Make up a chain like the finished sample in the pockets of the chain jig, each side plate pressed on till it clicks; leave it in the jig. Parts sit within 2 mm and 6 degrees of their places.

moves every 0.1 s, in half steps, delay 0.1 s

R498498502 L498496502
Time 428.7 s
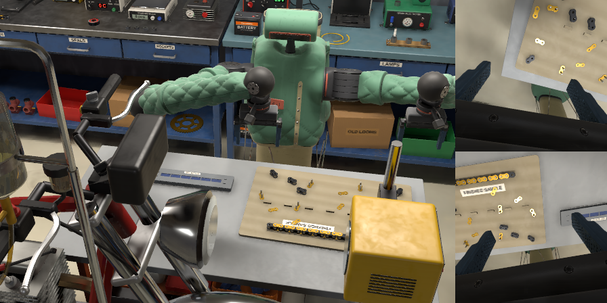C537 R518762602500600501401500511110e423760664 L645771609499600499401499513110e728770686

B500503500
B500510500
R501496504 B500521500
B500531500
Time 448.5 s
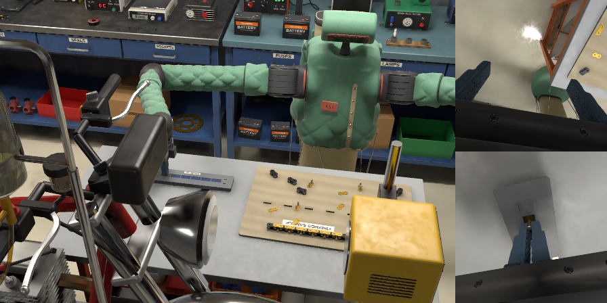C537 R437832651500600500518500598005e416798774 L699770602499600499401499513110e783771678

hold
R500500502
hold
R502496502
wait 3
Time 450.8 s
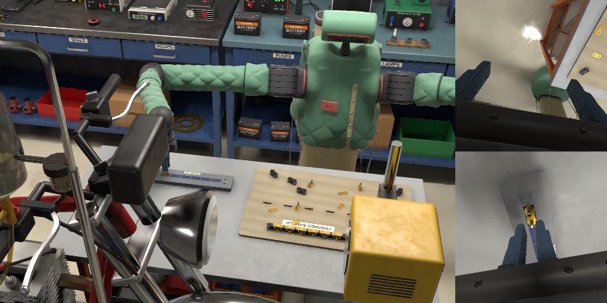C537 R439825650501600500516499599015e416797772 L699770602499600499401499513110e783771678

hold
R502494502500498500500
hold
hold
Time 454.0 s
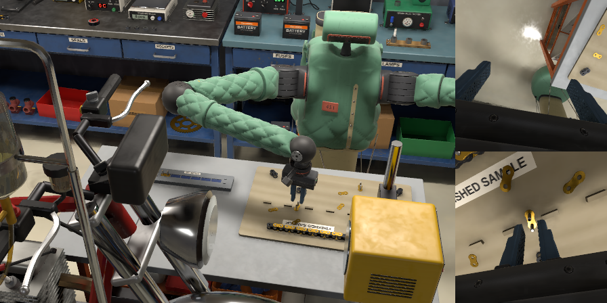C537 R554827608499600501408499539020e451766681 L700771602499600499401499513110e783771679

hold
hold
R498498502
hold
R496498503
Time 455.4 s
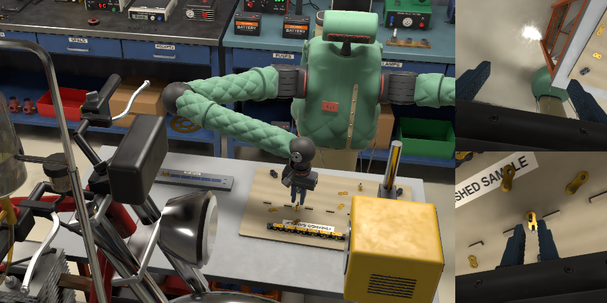C537 R554828608500600500408500539016e450766681 L700771602499600499401499513110e783770679

R499516504
R499514504
R498510502
R498506502
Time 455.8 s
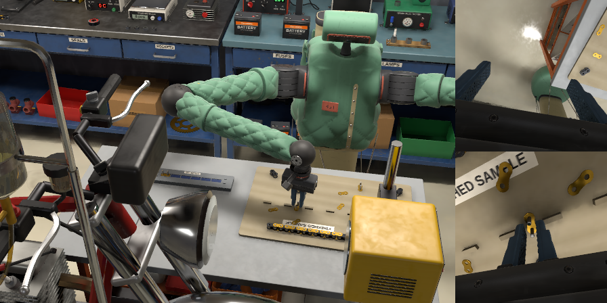C537 R554832608500600500407500538016e450768681 L700771602499600499401499513110e783770679

hold
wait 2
R498498502500500500484
hold
hold
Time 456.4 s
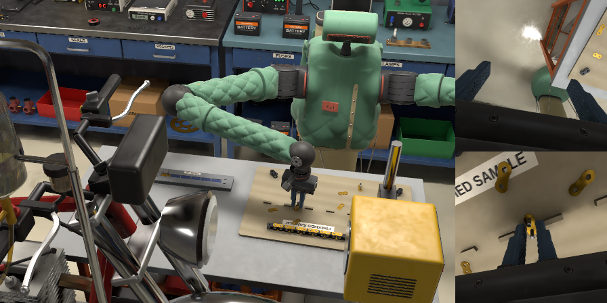C537 R554833608500600500407500538016e450769680 L700771602499600499401499513110e783770679

hold
hold
hold
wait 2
R496476503
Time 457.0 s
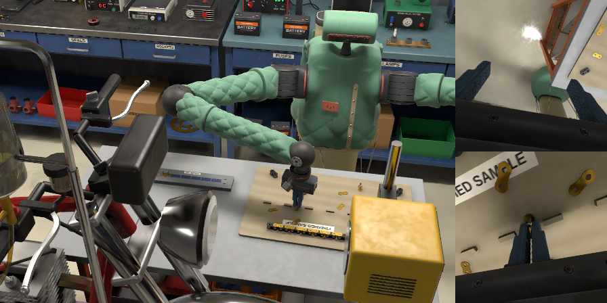C537 R554833608500600500407500538004e450769680 L700771602499600499401499513110e783770679

R491456504500502498500
R464446515500514498500e485484527
R434450526500526500500e466488551
R415470536500530500500e454502563
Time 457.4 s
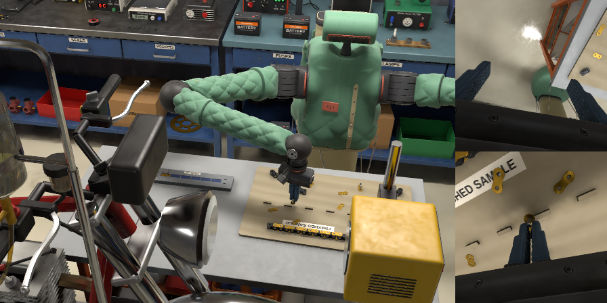C537 R549825610500600500410500544004e448766684 L700771602499600499401499513110e783770679

R405486539500534500500e449514568
R403498540502534500500e450518572
R405500537502534500500e456520571
R405500539500536500500
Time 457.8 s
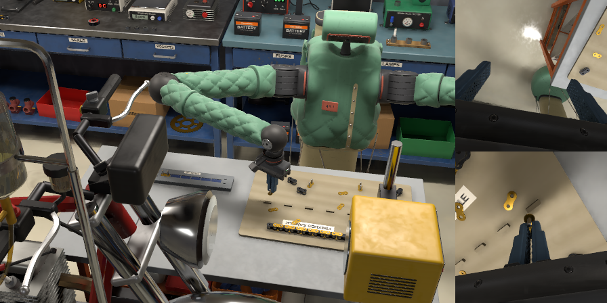C537 R530822617501600500423500564004e437767700 L700770602499600499401499513110e783770679

R404496541500536502500
R405498539500534502500
R405498537500536500500e467524575
R403500538500536500500e471524574
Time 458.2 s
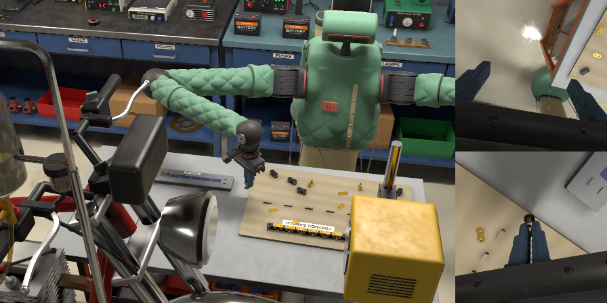C537 R510823625500600500442500581004e427773717 L700770602499600499401499513110e783771679

R405498537500534500500e474526572
R405500537500534500500
R405498539500534500500
R403498540500536502500
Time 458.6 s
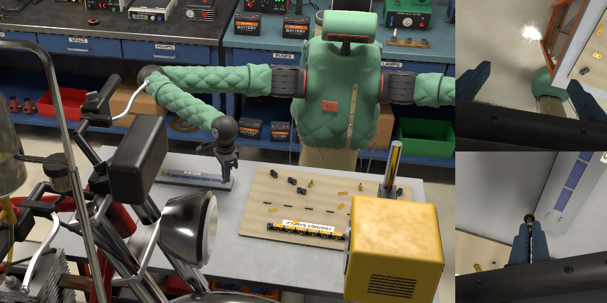C537 R490823632501600500464501593004e421779735 L700770602499600499401499513110e783770679

R403496540502536502500
R403498540502536500500
R407498539500534500500
R407498539500534502500
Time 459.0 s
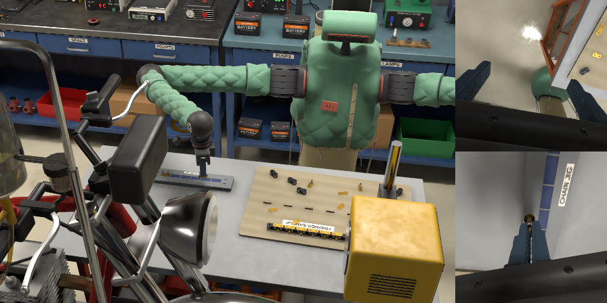C537 R470823640502600500489500599004e417787751 L700770602499600499401499513110e783770679

R409500537500534502500
R418512533500528502500
R434524528500522500500
R455528520500516500500
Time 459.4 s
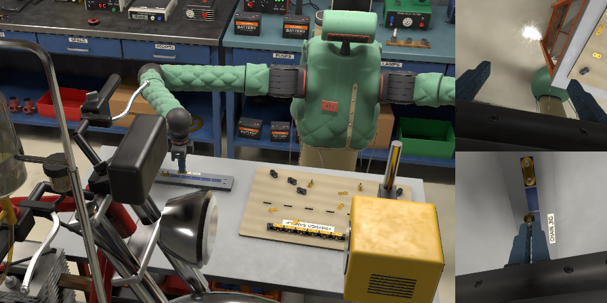C537 R452825647501600500511500599004e416793765 L699770602499600499401499513110e783770678

R468522514500510502500
R485510507
hold
hold
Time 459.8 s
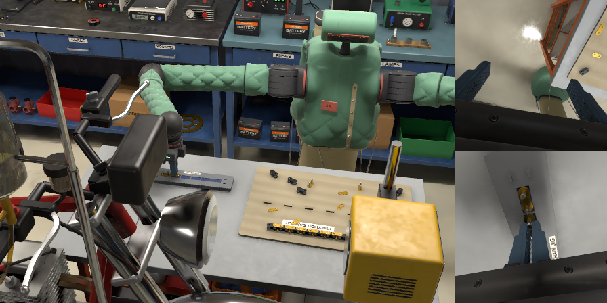C537 R446830649501600500517499598004e416796770 L699770602499600499401499513110e783770678

hold
hold
hold
R506494501
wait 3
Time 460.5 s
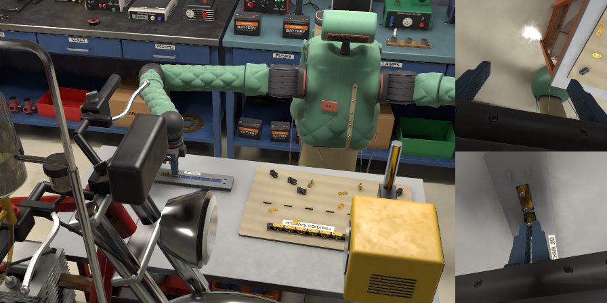C537 R446829649500600500517500599004e416796770 L699770602499600499401499513110e783770678

R502498502
R502500502500502500500
R504502501
R505502503
hold
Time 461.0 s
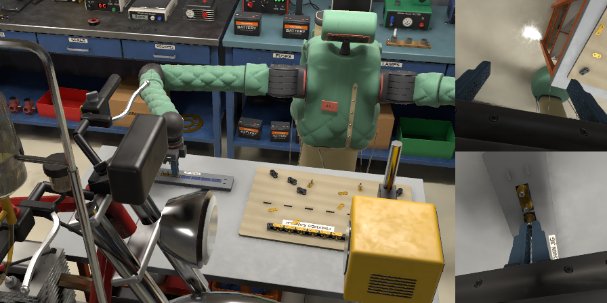C537 R447830649501600501518499598004e416796770 L699770602499600499401499513110e783770678

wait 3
R500496502
hold
R500498502
hold
R502500502
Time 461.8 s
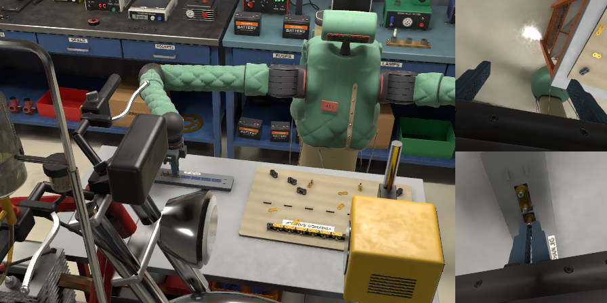C537 R447830649501600500518499598004e416796770 L699770602499600499401499513110e783770678

hold
R502498502
R502498500
hold
R500500502
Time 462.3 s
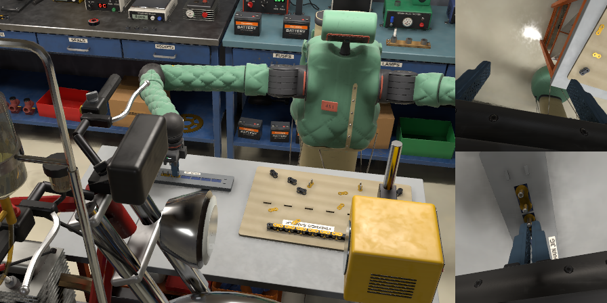C537 R447831649501600501518499598004e416796770 L699770602499600499401499513110e783770678

hold
R502496502
hold
hold
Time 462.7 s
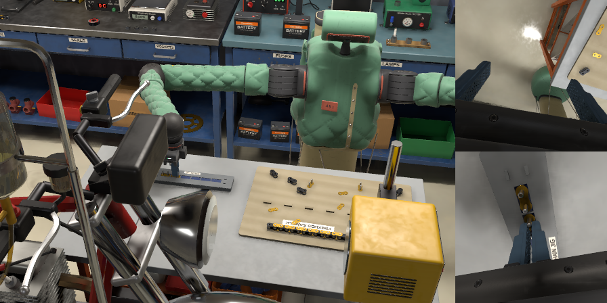C537 R447831649500600501518499598004e416796770 L700770602499600499401499513110e783770678

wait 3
R502496502500500500515
R502496500498500500513
hold
R500496502
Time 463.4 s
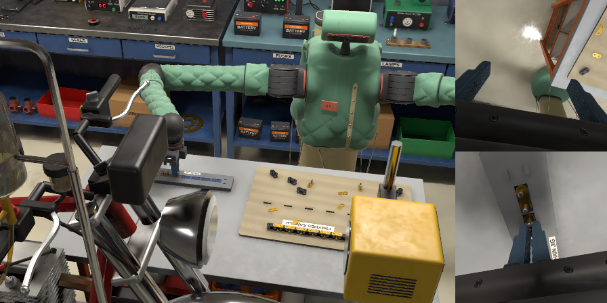C537 R447831649500600500518500598015e416796770 L699770602499600499401499513110e783770678

hold
hold
hold
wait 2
R506478501502500500505
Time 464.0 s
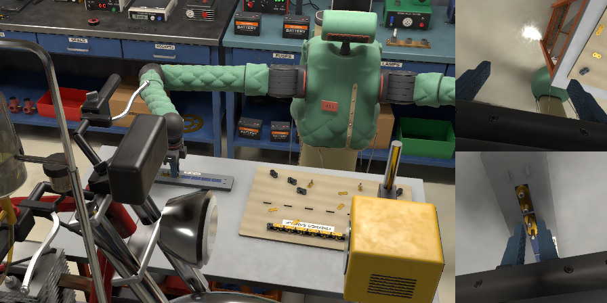C537 R447831649500600500518500598017e416796770 L699770602499600499401499513110e783770678

R514462501502496500500
R542454497500488500500
R572462495500478500500
R594474491500474500500
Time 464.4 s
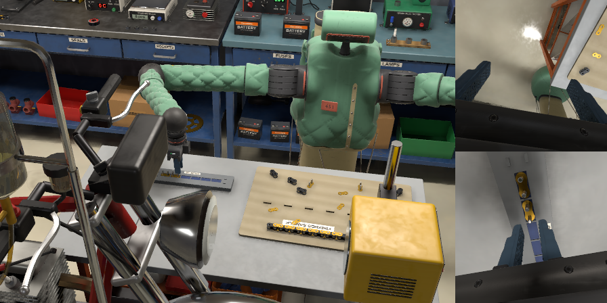C537 R452825648501600500512500599022e416795768 L699770602499600499401499513110e783770678

R601490494500472500500
R602496492500472500500
R600496492500472500503e505472438
R598496493500472498500e507470438
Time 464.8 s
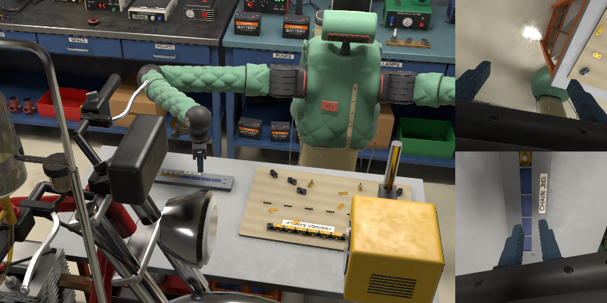C537 R470823647500600500495500600022e416791759 L700770602499600499401499513110e783770678

R600496492500472498500
R598498493500474500494
R598496493500474500500
R596498493500472498500
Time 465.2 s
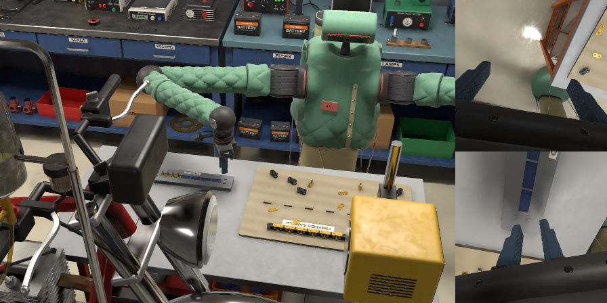C537 R493823645500600501473499596022e418786746 L700770602499600499401499513110e783770678

R596496493500472498500e520468421
R598496493500472500500e524464417
R598496491500474500500e527468414
R596498493500474498500e531474413
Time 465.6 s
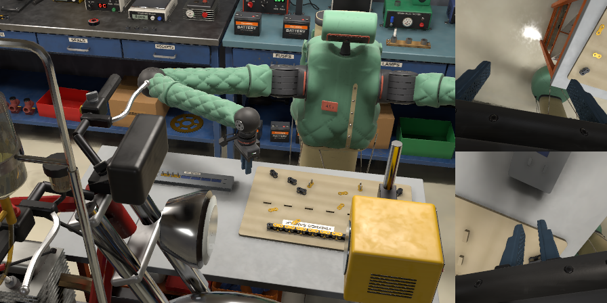C537 R513822643500600501454499589020e422779731 L700770602499600499401499513110e783770678

R596496493500474498500e535474410
R598496493500472498500e538474408
R596498491500472500500e544476407
R598498493500472500500e550476406
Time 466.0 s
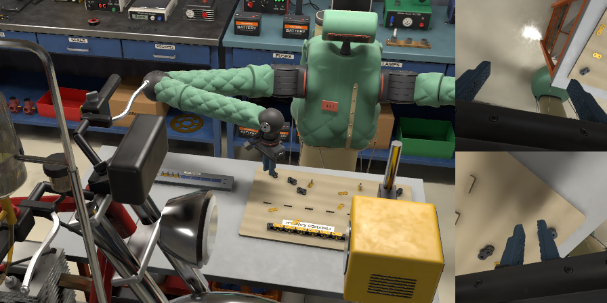C537 R534822641500600501438499578020e428774714 L700771602499600499401499513110e783770679

R598498493500474498500e553478409
R596498493500474498500e555482411
R594500493500474498500e560484412
R582508495500476500500
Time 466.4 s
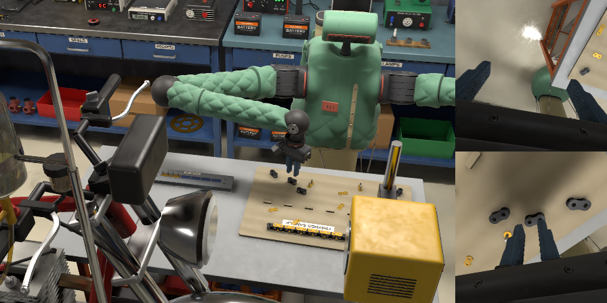C537 R554823639500600501424499564020e439768696 L700771602499600499401499513110e783770679

R570518496500480498500
R550522497500488498500
R532518498500492498500
R514510501
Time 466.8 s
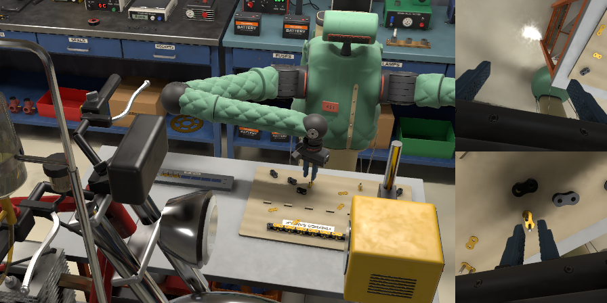C537 R567826638500600501417499555020e449767682 L700771602499600499401499513110e783771678

hold
hold
hold
hold
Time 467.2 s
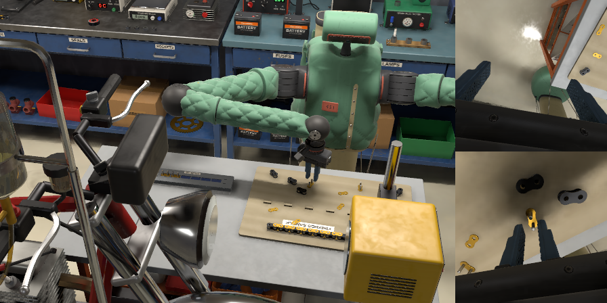C537 R569827638500600501416500554020e450768680 L700770602499600499401499513110e783770679

hold
R496498503
R494498503
hold
hold
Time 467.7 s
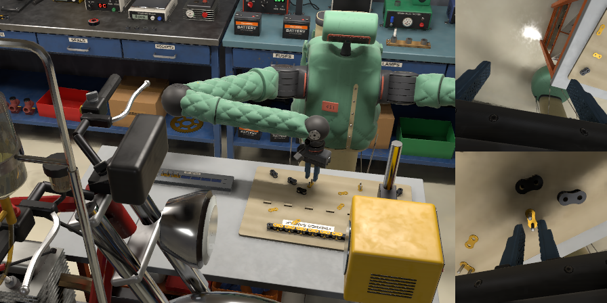C537 R569828638500600501416500554020e450768681 L700771602499600499401499513110e783771679

hold
R498502500498500500500
R498508502
R498512502498498502500
R498516502
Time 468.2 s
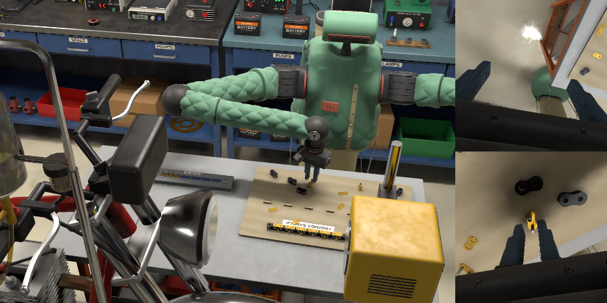C537 R569829638500600500416500554020e450768681 L700771602499600499401499513110e783771679

R498518502500498500500e503508493
R498516502
R498512502
R498508502
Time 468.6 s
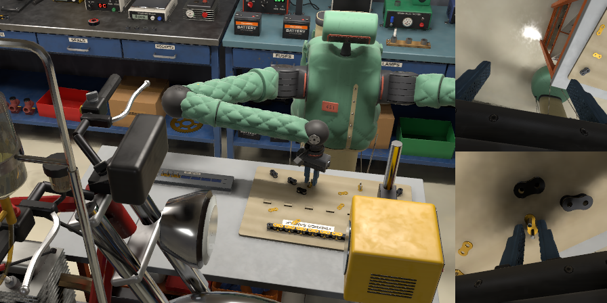C537 R569833638500600500415499552020e450769680 L700771602499600499401499513110e783771679

hold
hold
hold
R498496502500500500480
hold
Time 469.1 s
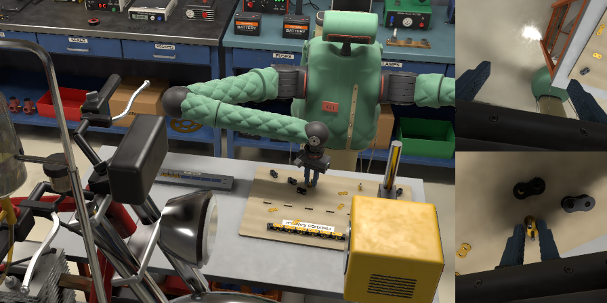C537 R569834638500600500415499552020e450770680 L700771602499600499401499513110e783771679

hold
hold
hold
hold
R498478502
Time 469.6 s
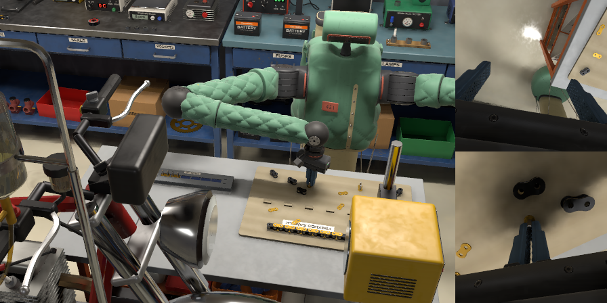C537 R569834638499600500415499552005e450770680 L700771602499600499401499513110e783771679

R492458503500502498500
R466446504500510498500
R434448508500520500500e459490554
R410464510500528500500e448500572
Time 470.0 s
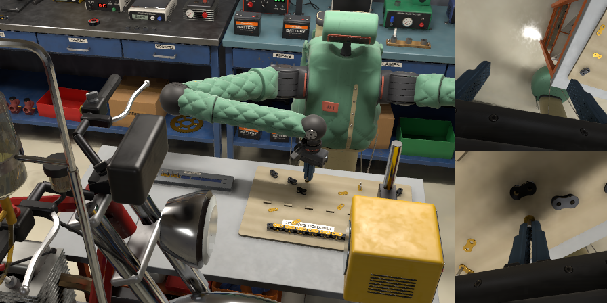C537 R564826638500600500417500556005e448768683 L700771602499600499401499513110e783771678

R398486510500530500500e443514579
R398500510500530500500e445528579
R400498512500532500500e449526580
R399498514500532502500e454528581
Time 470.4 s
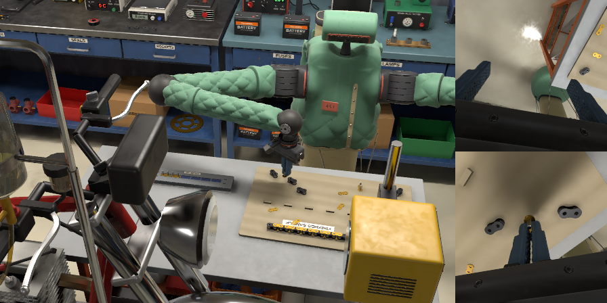C537 R544823640501600500432500573005e436770701 L700770602499600499401499513110e783770679

R399496512500530502500e457528581
R399498512500530500500e461528580
R396498510500532500500e465528579
R396500510500532500500e471530576
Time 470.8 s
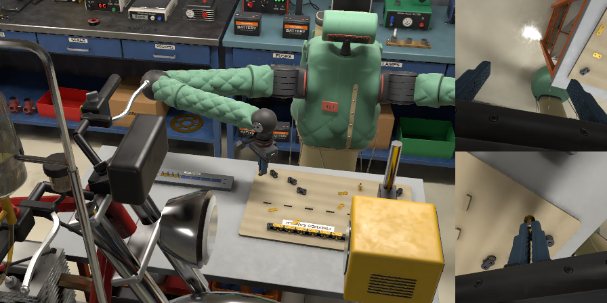C537 R523823642501600500450500587005e426776719 L700770602499600499401499513110e783771679

R397500512500530502500e475530574
R397498512500532502500
R400496512500530502500
R400498510500530500500
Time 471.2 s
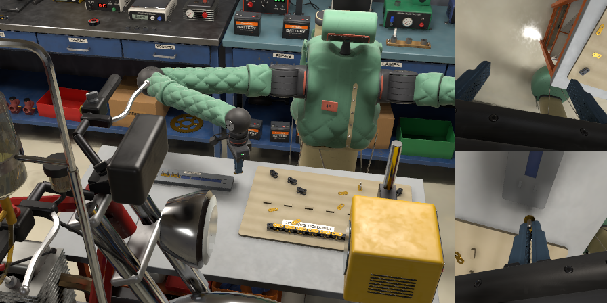C537 R504823643501600500468500595005e420782737 L700770602499600499401499513110e783770679

R398496510500532500500
R400496510500532502500
R402496509498532502500
R400498512500530500500
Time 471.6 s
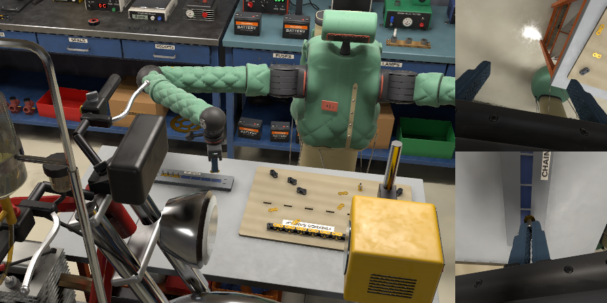C537 R480823645501600500493500600005e417788751 L700770602499600499401499513110e783770679

R402500511500530500500
R415514511500526502500
R432528508500518502500
R452530506500512502500
